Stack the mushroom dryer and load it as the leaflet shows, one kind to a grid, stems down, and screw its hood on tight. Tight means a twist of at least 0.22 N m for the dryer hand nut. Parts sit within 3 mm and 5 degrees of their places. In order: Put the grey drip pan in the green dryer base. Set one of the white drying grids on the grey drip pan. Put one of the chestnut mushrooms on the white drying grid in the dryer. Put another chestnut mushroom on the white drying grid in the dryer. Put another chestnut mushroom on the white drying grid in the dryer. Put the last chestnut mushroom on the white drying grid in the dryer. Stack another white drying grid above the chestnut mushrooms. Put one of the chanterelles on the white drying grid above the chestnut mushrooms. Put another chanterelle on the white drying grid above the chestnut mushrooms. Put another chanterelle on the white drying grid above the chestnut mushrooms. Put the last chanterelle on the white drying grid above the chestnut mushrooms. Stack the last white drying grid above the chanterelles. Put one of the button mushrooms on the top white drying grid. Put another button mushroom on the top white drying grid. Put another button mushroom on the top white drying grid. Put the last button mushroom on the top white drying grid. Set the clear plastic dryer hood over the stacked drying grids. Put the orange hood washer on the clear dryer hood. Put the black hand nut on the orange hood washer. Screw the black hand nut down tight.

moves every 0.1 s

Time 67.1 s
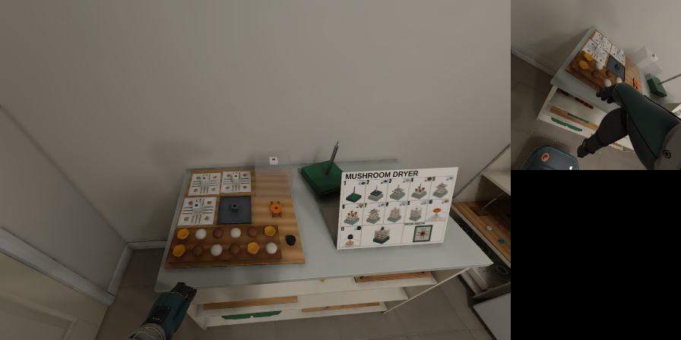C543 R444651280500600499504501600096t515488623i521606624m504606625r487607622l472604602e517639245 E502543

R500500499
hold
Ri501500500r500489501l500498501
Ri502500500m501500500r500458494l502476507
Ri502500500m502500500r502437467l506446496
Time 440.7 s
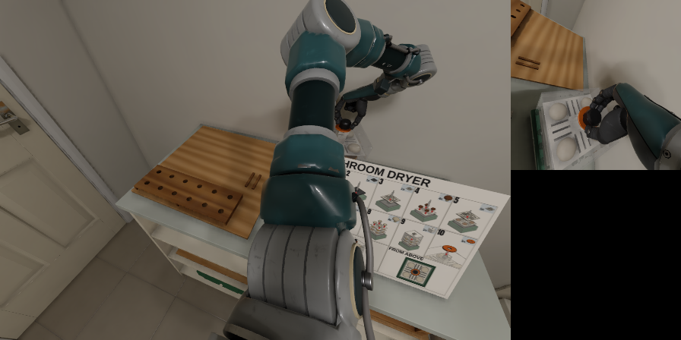C545 R571590400500600501429500570030t515523625i525568626m507569626r490540566l478539559e520520347 E432545

R498500497499485500500t500500499i499498500m499500500
R498500497499517500500t500505498i499496498m500499498
R499500498499543500500t501512497i499494498m500497498r500500497l501500498
R499499498500557499500t501515497i499492498m500493498
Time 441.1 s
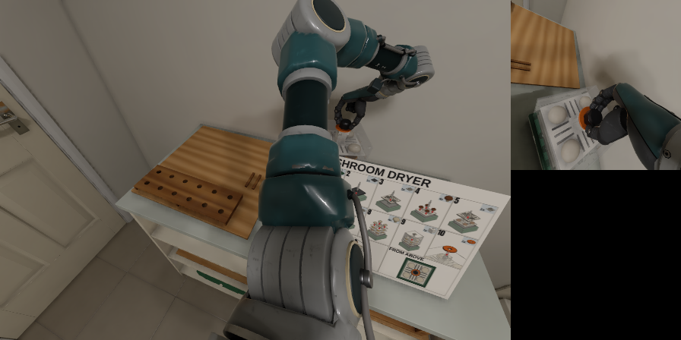C545 R571590399500600500454500589029t514524624i524567625m507570625r490540564l479539558e516520347 E432545

R500499499500560499500t502513497i499493498r500500497l501501497e453487495
R500499499500560500500t502513497i499492498r500500497
R500499499499559500500r500500497l500500498
R501500498499554499500m500492497r500500497l500500498e453512499
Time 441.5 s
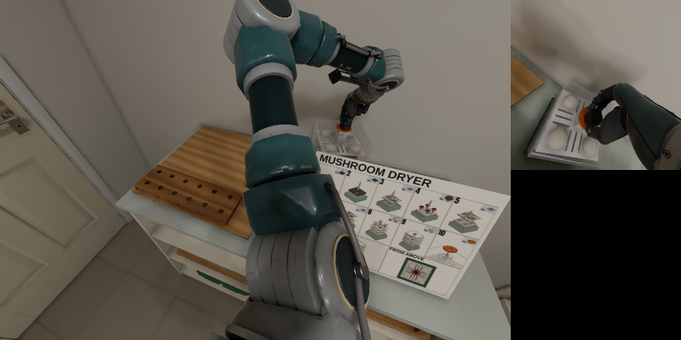C545 R571590399499600500525501597028t514525624i525567625m506570625r490540561l479540555e496516345 E432545

R501499498499549498500r500500497l500500498
R501499498500545499500
R501499498500543499500i498492498r500501498l500501498
R501499497499543500500
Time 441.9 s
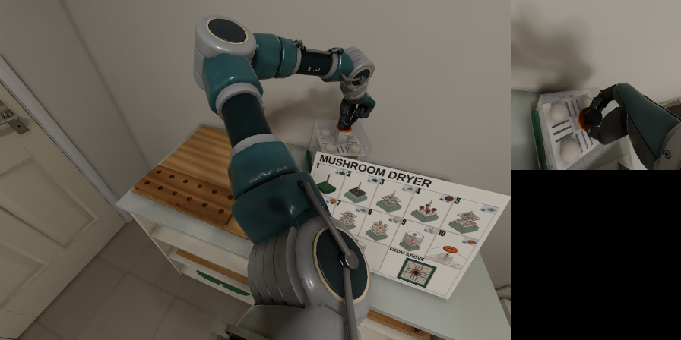C545 R571590399500600500583500556028t515525624i524567625m507569625r490540558l479541553e481526346 E432545

R501499497499544500500t502511498i498493499m499493498r500501498l500501498
R501499497499546500500t502509498r499501499
R501499497499548500500t501511497l500501499
R501499498500553500500t500512497i499491497r500502499e525535513
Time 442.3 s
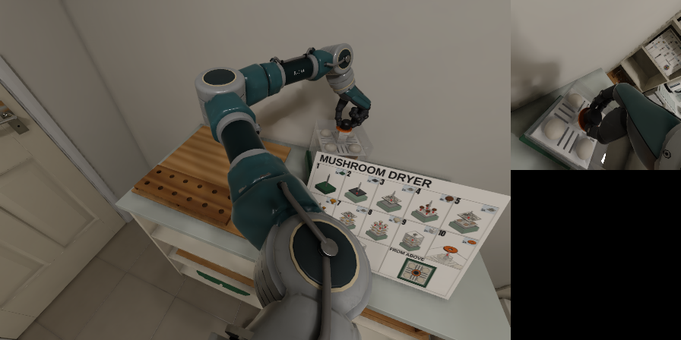C545 R571590399499600500600501503029t516525624i524568626m506569625r490541557l478542551e478546350 E432545

R501499498500555500500t500510498i499493498m500494498r500501499
R501499497500539500500t500504499i499498499m500498499r500499500
R501499497500518500500t501500500i500501500m500501500l500499500
Rt501500500i500503501m500502500
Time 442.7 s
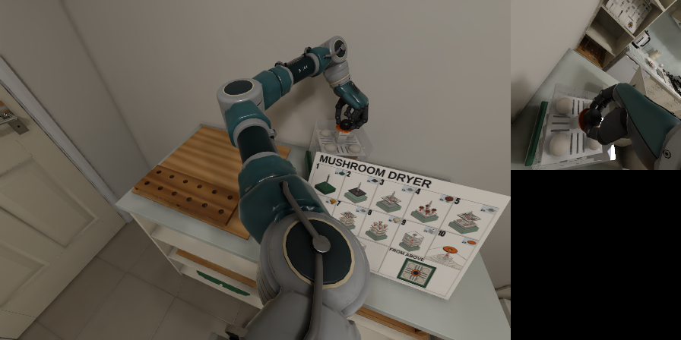C545 R572591399500600500587500451031t516523624i524569626m506570625r490541556l478541551e488553353 E432545

R500499498500497501500t501499500i500503501m500503500
R500500499500477501500t500499500i500503500m500503500e486493496
R500500499500456501500t499496499i500506499m500505500r500500501l501500501
R499499498501447500500t499493499i500507499m500505500r500498503
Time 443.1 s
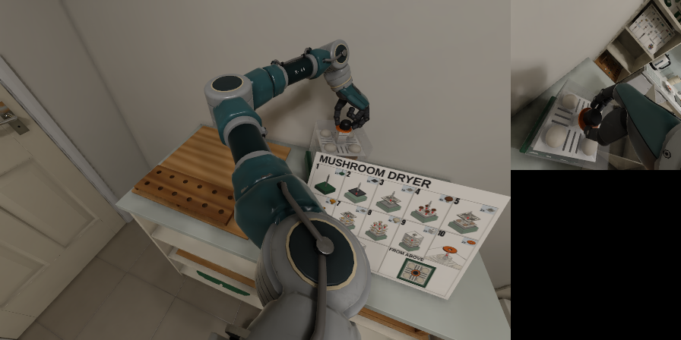C545 R572591399499600499599501488039t516520624i524574626m506575625r490541557l478541551e482550351 E432545

R499499497501449500500t499495500r500499505l501499505e485465490
R500499498501452500500i500502500l500499504
R501500499501454499500t499500500r500499503l501498504
R501499499501456499500t499501500r500501504l501498503
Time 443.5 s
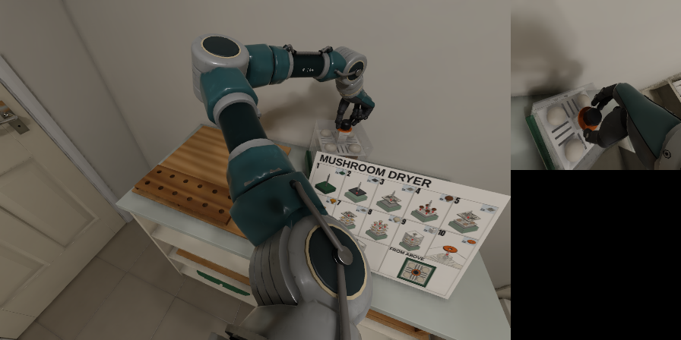C545 R572590399499600499586501552046t515516624i524578625m506577625r490539562l479539556e479532347 E432545

R500499498501457500500r500501504e531451491
R500499498500458500500i500499500l500500502
R501500497500457499500
R501500498501452499500
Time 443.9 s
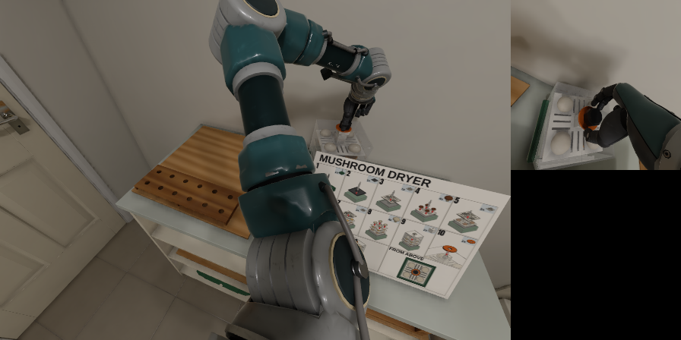C545 R571590399500600499549501587045t515517624i524577625m506577625r490540566l479538559e491516344 E432545

R500500498501445500500l500501501e554489502
R500499499501441501500
R501499498500440501500
R500500498500440500500e549526510
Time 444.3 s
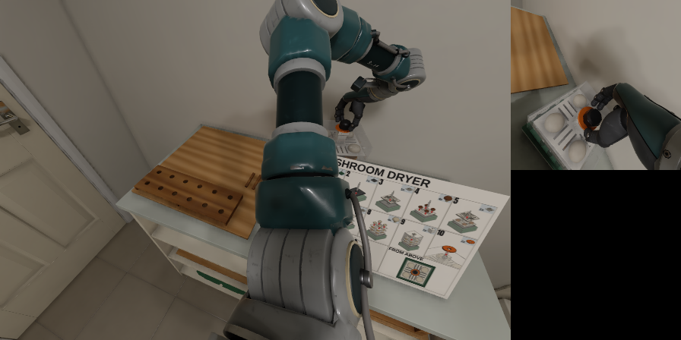C545 R571590400500600500462500593045t515517624i524577625m506577625r490540566l479539560e511514345 E432545

R499500497500441500500
R499500497500459500500
R499499497500481501500
hold
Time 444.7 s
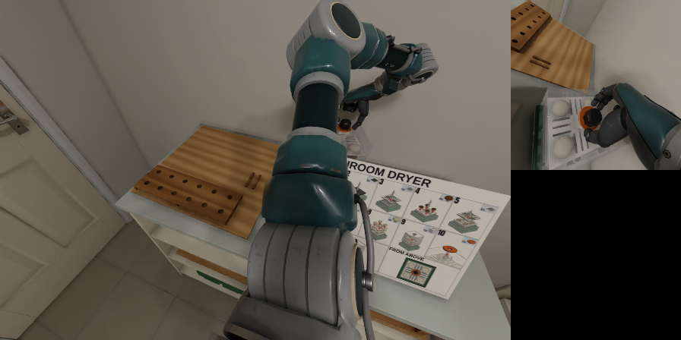C545 R571590399500600500424500565045t515517624i524577625m506577625r490540566l479539560e523522347 E432545

hold
hold
hold
R500501499t500504500i500495500m500496500
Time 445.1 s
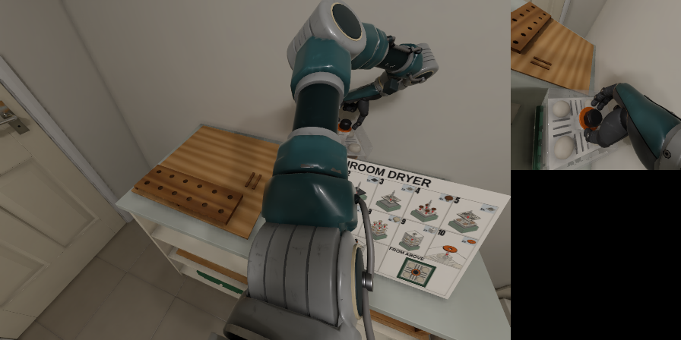C545 R571590399500600500424500565045t515517624i524577625m506577625r490540566l479539560e523522347 E432545

Rt500510500i500490500m500490500
Rt500511500i500488500m500488500
R499499499500503499500t500510500i499495500m500490500
R499499499500523499500t500499500i499499500m500499500
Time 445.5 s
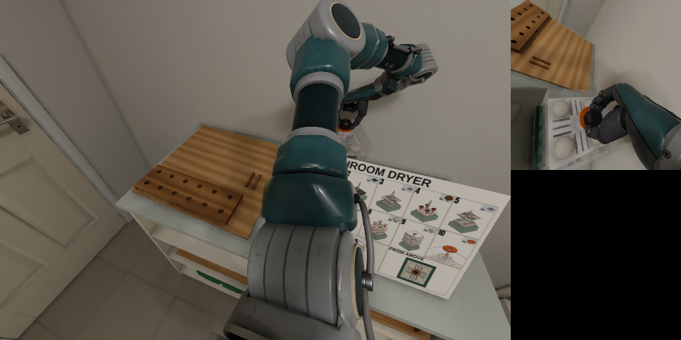C545 R571590399500600500425500566030t515524625i524567626m506569626r490540566l479539560e523522347 E432545

R500500499500545500500t501505498i499497499m500497498l500500499
R500500499500557500500t501511497i499494498m500495497r500500497l500500497
R500500499499559500500t502515497i499492498m499493497l501500497
R500499499499559499500t502513497r500500497e449496497
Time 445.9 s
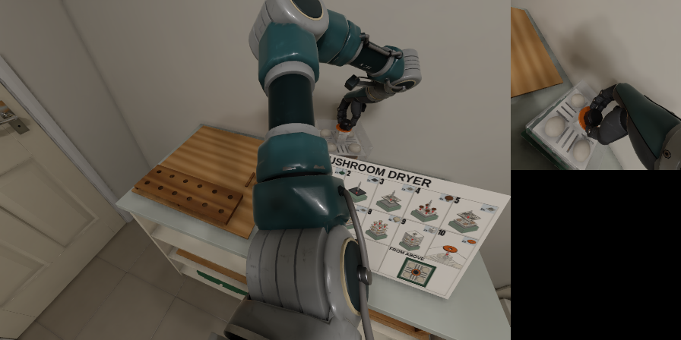C545 R571590399500600500486500599029t515524624i524568625m506569625r490540563l479539557e507516346 E432545

R500499498500558499500r500500497l501501498
R500499498500554499500m500493498l501500498
R501499498500548499500t501512497r500500497l500500498
R501499498499544499500r500500497l500500498
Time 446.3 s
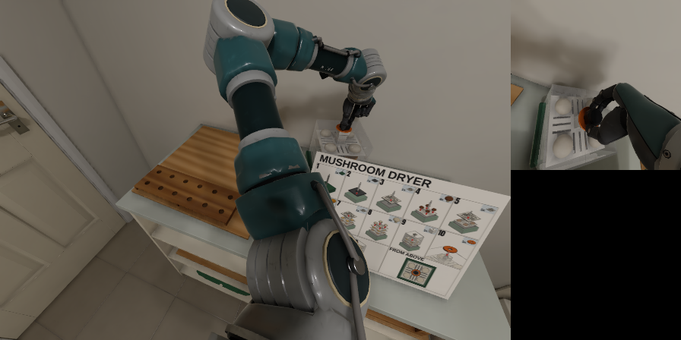C545 R571591399500600500564500577029t515525624i524568626m506569625r490540560l479540554e488520345 E432545

R501499498499543500500
R501499498500542500500r500501498l500501498
R501499498500543500500
R501499498500545500500t500507498i499494498m500495498r500501498l500501498
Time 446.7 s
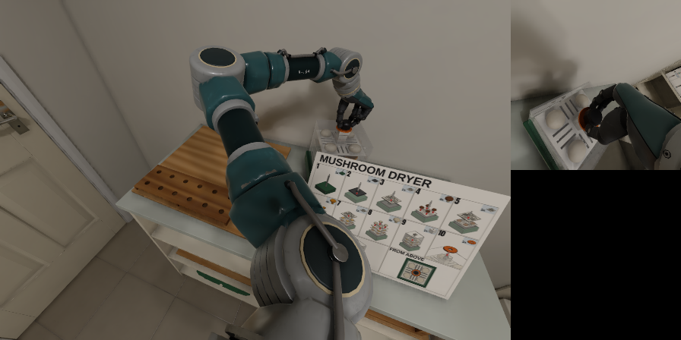C545 R571591399500600500596500528029t515525624i524568626m506569625r490541558l479541552e477537348 E432545

R501499498500548500500t500508498r499501499e511543512
R501499498500552500500t500510498i499493498m500494498r499501499l500501499
R501498498500555500500t500509499i499494499m500495499
R501498498500540500500t500503500i499498500m500498500r501500500
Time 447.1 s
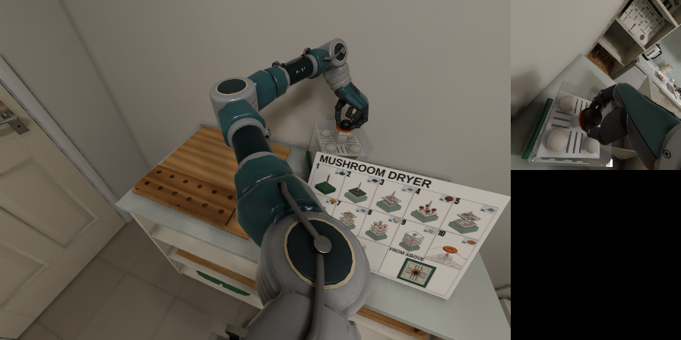C545 R572591399500600500594500466029t514524624i525568625m506569625r490542556l478542551e484552352 E432545

R501498497500519500500t501500500i500501500m500501500l500499500
Rt501500500i500502500m500502500
R500499498501496501500t501499500i500503500m500503500
R500500499501477501500t500499499i500503500m500503500e487492497
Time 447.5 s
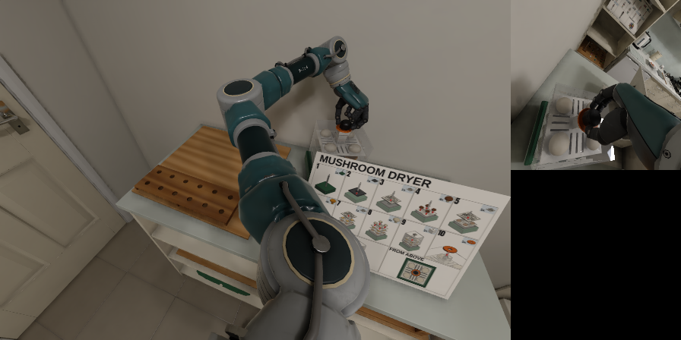C545 R572591399500600500589500455034t515522624i525570625m506571626r491542557l478541551e488553353 E432545

R500501499500457501500t500495500i500506500m500505500r500499501l501500501
R499500498500448500500t500494500i500506500m500505500r499500503e473474489
R499499497500449500500t500496500i499504500r499499504l501499505
R500499498501452500500r499499507l500499504
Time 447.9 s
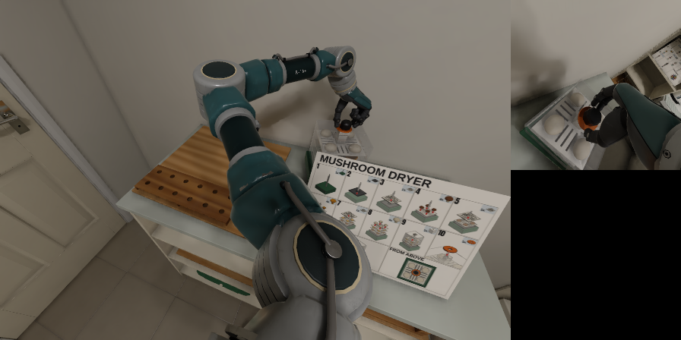C545 R572590399499600499598501522045t514517624i524576625m506577626r490541560l479540554e478543349 E432545

R501500499501455500500r500499505e509449490
R501500498501457500500r500500504l500499503
R500499498501458500500
R500499498501458499500r500500502l501499502
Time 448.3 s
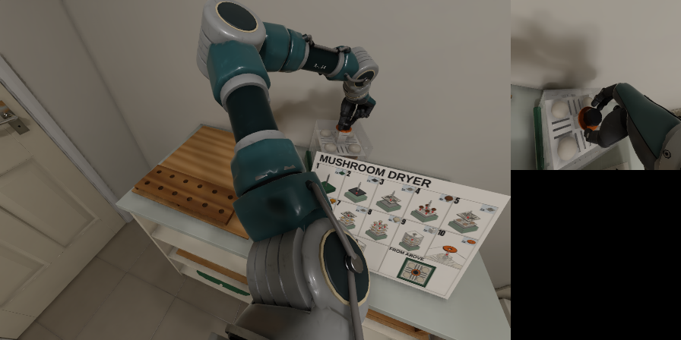C545 R571590399499600499568501573045t515517624i524576625m506577626r490540565l478539558e484521345 E432545

R500500498501457499500l500500502
R500500498500452500500
R501500498500447500500
R501499498501460500500
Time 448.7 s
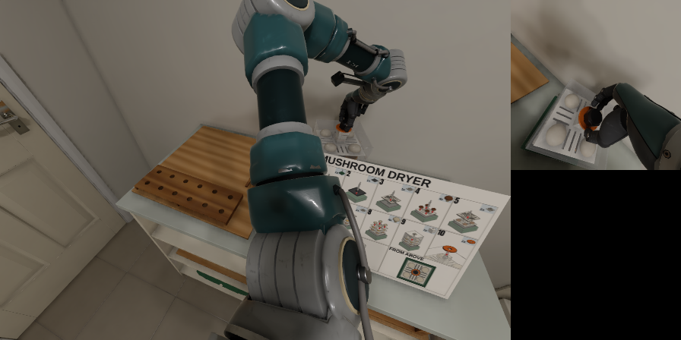C545 R571590399500600499507501600045t515517624i524576625m506577626r490540566l478539560e501513344 E432545

R501499498501481500500
R499499498
hold
hold
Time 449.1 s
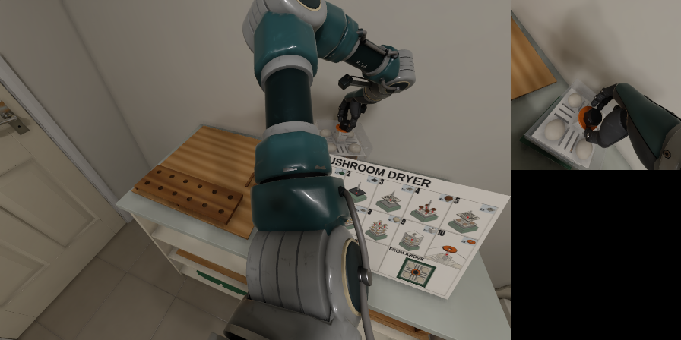C545 R571590399500600500499500600045t515517624i524576625m506577626r490540566l478539560e505512344 E432545

hold
R500500498t500504500i500495500m500495500
R499500498t500510500i500490500m500489500
Rt500512500i500488500m500487500
Rt500511500i500492500m500495500
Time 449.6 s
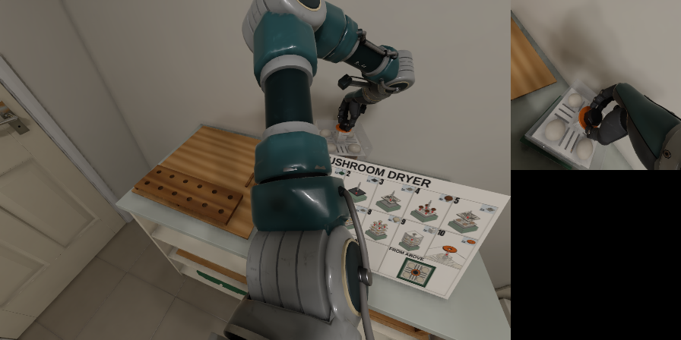C545 R571590399500600500499500600031t514524624i524569626m506570626r490540566l478539560e505512344 E432545

Rt501503499i499497499m500496498
R500500497500503500500t502516495i498492497m500491495r500500497l501500498
R500500498500520500500t503527490i498485495m499484493e486501499
R500499498499539500500t504529489i498483495m499483493r500500497l501501497
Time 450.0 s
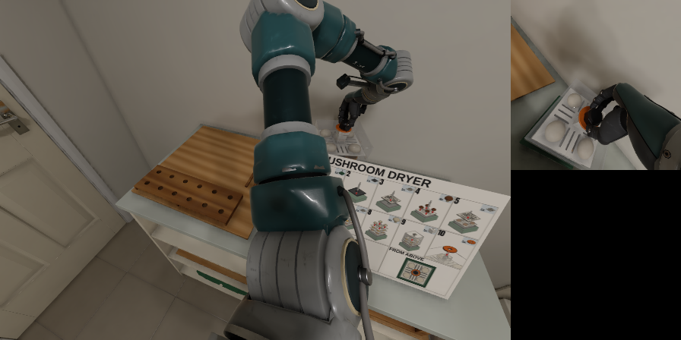C545 R571591399500600500509500600028t515525624i524568625m506569625r490540564l479539558e502512343 E432545

R499498498499548500500t504530489i498483495m499483494r500500497
R500499498500547499500i497482495r500500497l501500498e460521504
R500499498500545499500m500482493r500500497l500500498
R501499498500543499500r500500497l500500498
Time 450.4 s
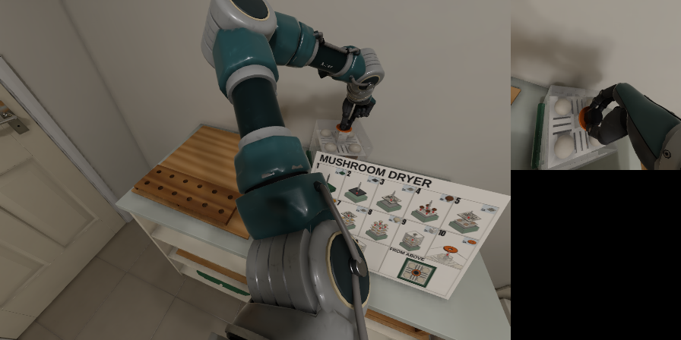C545 R571590399500600500561500579027t514526624i524568626m505569626r490540561l479540556e486518344 E432545

R501499498500542500500
R501498497500543500500r500501497l500501498
R502498497499545500500
R502498496499543500500
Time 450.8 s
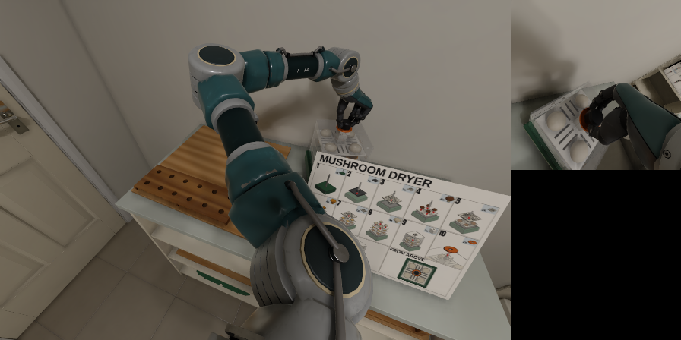C545 R571590400500600500597500524027t511527623i524567626m507570626r490541558l479541553e477539347 E432545

R502498495499537500500t508529489m499480492r500501499l500501498e514532511
R502498494499533500500e518521509
R501498494499531500500t512529489i497486495r499501499
R501499494500527500500
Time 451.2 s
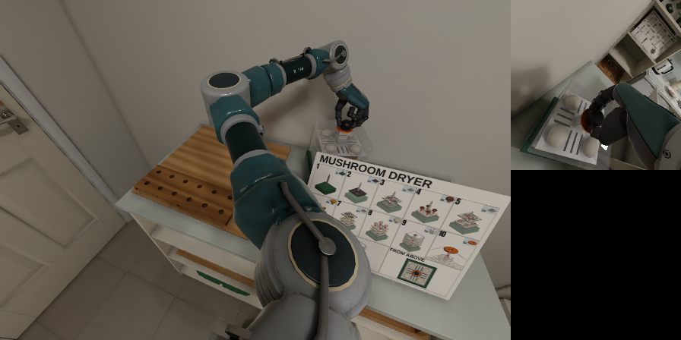C545 R571591399501600500598499478026t509526623i524564625m508570626r490541557l478542551e481549351 E432545

R501499495500519501500
R500499495500511501500t514531489i498489496r500502499
R500499495499506501500
Rt514532488i497487495
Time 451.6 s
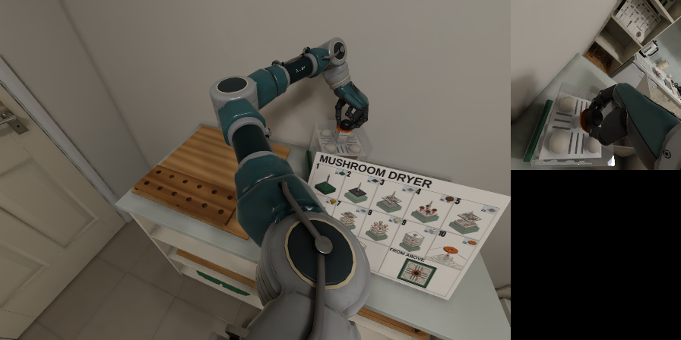C545 R572591399501600500592499461026t511526624i525565625m507569626r490543556l478542551e485551352 E432545

hold
R500498495500501501500t513530490i497487496m499482493
R500498496500502501500t506515496i498494498m499491497
R500499496500503501500t499500500i499500500m500501500
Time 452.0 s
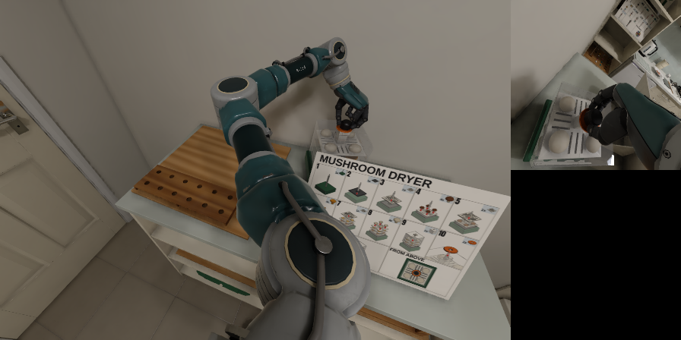C545 R572591399501600500592499461027t511525624i526565625m507569626r490543556l478542551e485551352 E432545

R500499496500502501500t499499500i500501500
R500499497500500501500t500499500i500501500m500502500
R499499498500484501500t500499500i500501500m500502500
R499500499500462501500t500498500i499502500m500504500e479484492
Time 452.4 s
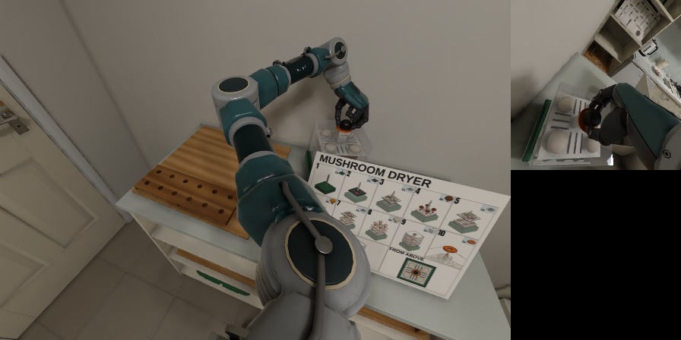C545 R572590399500600500594500466032t511522624i526568625m507571626r490543556l478542551e484551352 E432545

R499500498500450501500t502492500i500509500m500508500r500499502l500499501
R499499497500450500500t503494500i498509500m500505500r500498506l501498505e488458489
R501499497500452500500t503496500r500498504l500499504
R501500498501455500500t502500500i499501500r500499506l501499506
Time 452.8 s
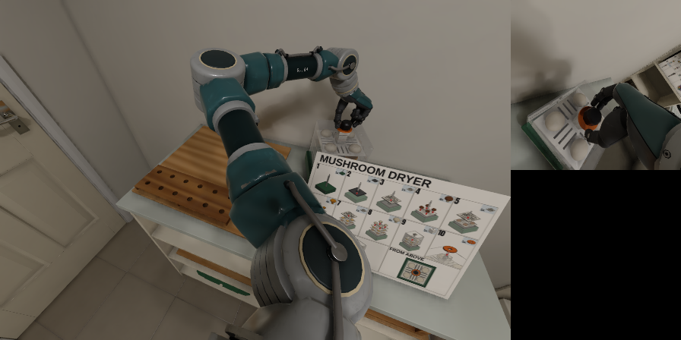C545 R571590399499600499597501525046t513516624i525577625m507577626r490542559l478540554e478535348 E432545

R501500498501457500500r500499505
R500500498501463499500r500499505l501499504
R500500498501477499500t501500500r500500502l500500502
R500499498500491499500r500500501
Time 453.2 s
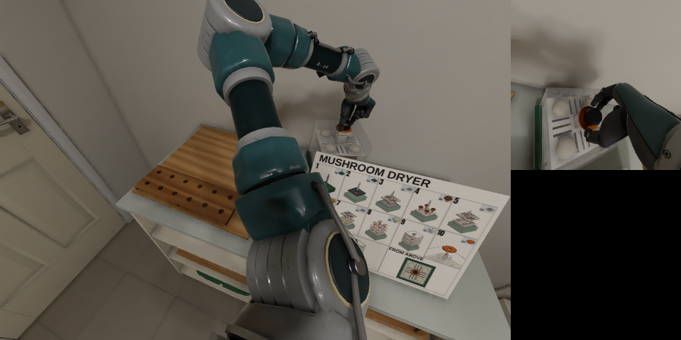C545 R571591399500600500569500572045t514517624i524577625m507577626r490540565l479539559e486517344 E432545

Ri499500500
hold
R500500499
Rm500498499
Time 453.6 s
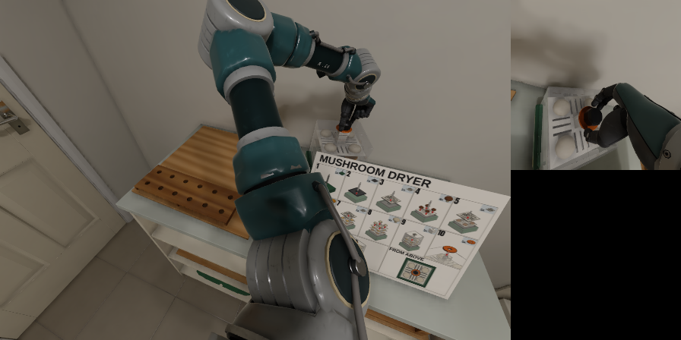C545 R571591399501600499567500575045t515517624i523577625m507577626r490540566l479539560e487517344 E432545

Rt500506500i500494500m500493499
R501499499500499501500t500511500i500488500m500487499
Rt500511500i500488500m500488500
R501499499t500510500i500496500m500501500
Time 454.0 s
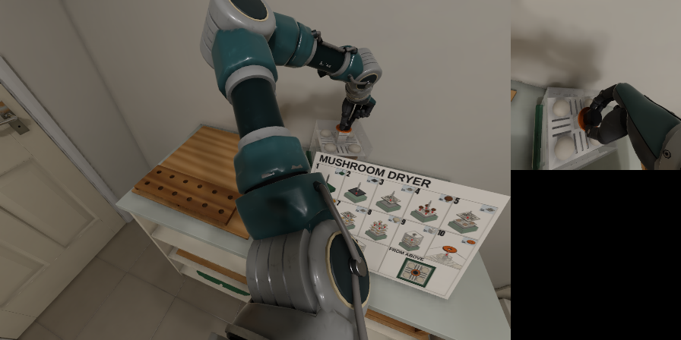C545 R571591399500600499566501575030t515524625i524568626m507569626r490540566l479539560e487517344 E432545

Rt501505499i500497499m499497499
Rt502518495i499492497m499491496r500500497l500500498
R501500498500505500500t502525491i498486495m499485494l501500497
R501499498500512499500t502520494i498489497m500488496r500500497
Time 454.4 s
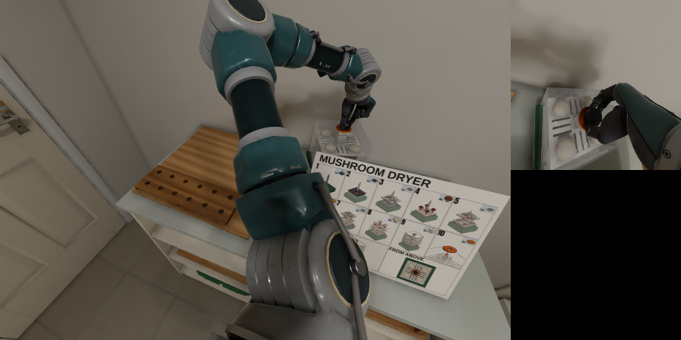C545 R571591399499600499569501572028t514526624i524568625m506569625r490540563l479539557e487518344 E432545

R501499498500520499500t502523493i498486497m500486496r500500497l501501497
R501499498500526499500t504527491i498485496m499485495r500500497
R501499497500530500500t507530489i497484495m499482493r500500497l500500498
R502499497500531500500t510531489i497484495r500501497l500500498e489539509
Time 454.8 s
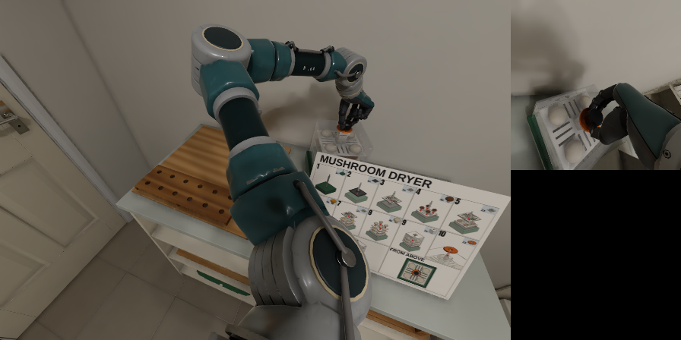C545 R571591399500600500588500548026t507526623i525566625m507570626r490540560l479540555e479529346 E432545

R503499496500526500500t514531489m499481492l500500498
R502498495500519500500t517531488r500501497l500501498
R501499497500511500500
Rt517531488i495483494m499485494r500501498l500501498
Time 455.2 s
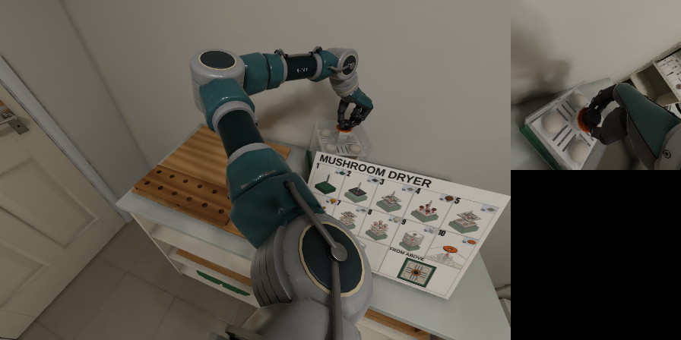C545 R572590399501600500597500523025t507527623i526566625m507566625r490541557l478541552e477538348 E432545

hold
Rt519531488r499501499l500501499
hold
Rt520531489i496483494m499486495r500501500
hold
R499498498t521531488m499487495r500501500
hold
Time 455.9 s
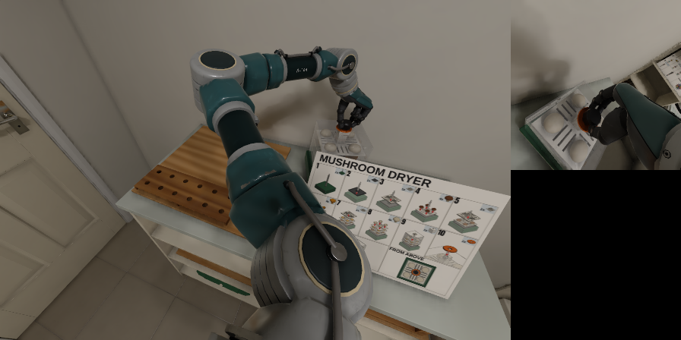C545 R572590399500600500597500523026t509526624i525567626m506567625r490543556l478542551e477538348 E432545

Rt520530489
hold
Rt511532487i496481493m500485494
R500499498500503501500
R500498498500509500500
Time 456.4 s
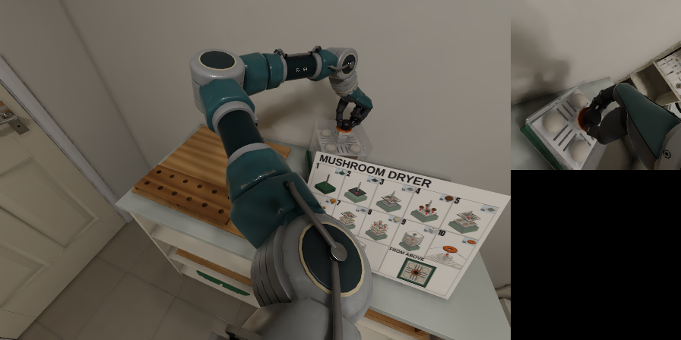C545 R571590399500600499597500523027t517525624i525567626m505567625r490543556l478542551e477538348 E432545

R500498498500515500500
R501499497500519500500
R501498497500519500500
R501498495500516500500t504529489m500483493
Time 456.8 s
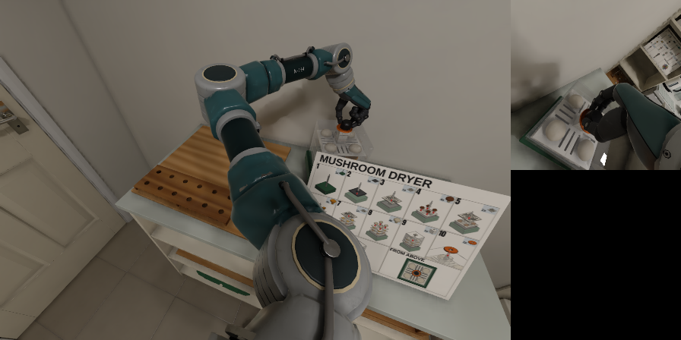C545 R572590399500600500600500499017t529534622i524564625m505568625r490543556l478542551e478544349 E432545

R500498495500512500500t497524491m500482492
R499498495500507500500t489515494i499489496m500485494
R497499496t489508498i499490497m500486495
Rt490504499m500489496
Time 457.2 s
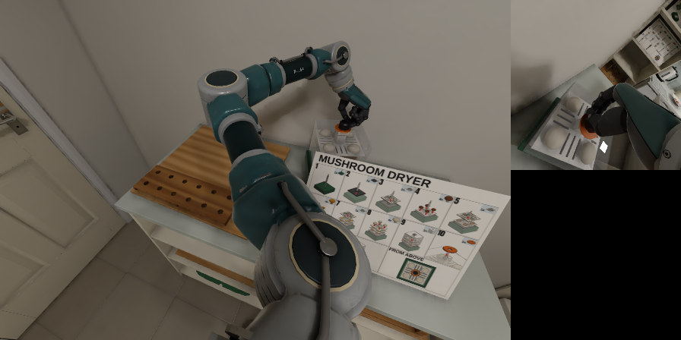C545 R572590399501600500600499491000t529551616i522557623m505561623r490543556l478542551e478547350 E432545

R496499496500500501500t490502500i499492498m500489496
Rt489500501i499493498m500490497
Rt488496503i500495499m500492498
Rt488492504i500497500m500494499
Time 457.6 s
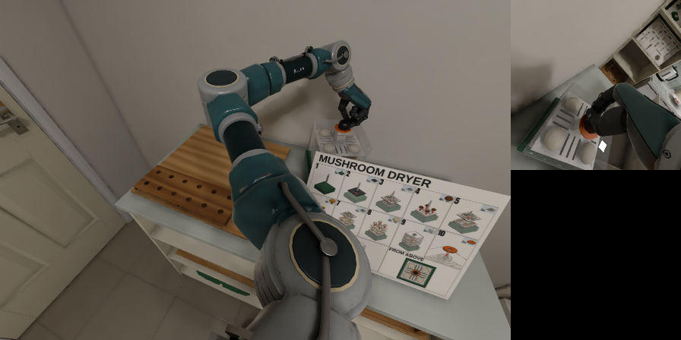C545 R572590399501600500600499490000t529550617i523556624m506560625r490543556l478542551e479547350 E432545

Rt487490505i501499500m500496499
Ri500499500
Rt487492504i500497499m500495498
Rt487491505i500497500
